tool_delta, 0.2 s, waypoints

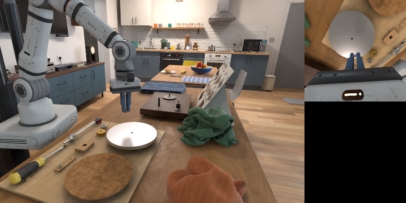R -102 271 686, -1 100 -1, -90 -1 -43, 8. Base. Camera 401, 1 33 94, 100 -2 0

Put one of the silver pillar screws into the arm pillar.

R479455497501499509492 B500500500
